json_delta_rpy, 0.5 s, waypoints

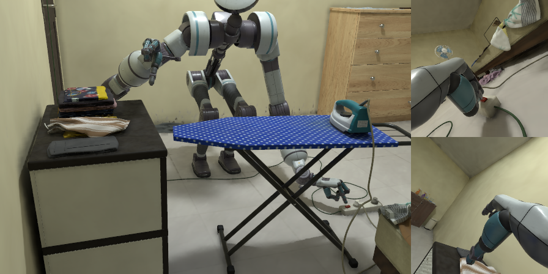R 757 -518 826, 81 -30 -50, 47 -17 86, 85, tips 21 -14 152, 21 129 153, 9 55 93. L 681 496 72, 49 50 -71, -51 -50 -70, 0, tips 30 -54 100, 26 -60 154, 8 -54 94. Camera 2141 -718 1082, -89 27 -36, 28 96 2

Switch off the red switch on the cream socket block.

{"right": {"thumb": {"thumb_x": 0.1, "thumb_y": 0.4, "thumb_z": 0.0}, "index": {"index_x": 0.0, "index_y": 0.5, "index_z": -0.2}, "middle": {"middle_x": 0.0, "middle_y": 0.0, "middle_z": 0.1}}, "left": {"position": {"x": -3.2, "y": -3.5, "z": 13.4}, "rotation": {"roll": 0.1, "pitch": -0.1, "yaw": 0.0}, "thumb": {"thumb_x": 0.7, "thumb_y": -0.3, "thumb_z": 0.0}, "index": {"index_x": 0.2, "index_y": 0.8, "index_z": -0.2}, "middle": {"middle_x": 0.0, "middle_y": -0.1, "middle_z": 0.6}}}
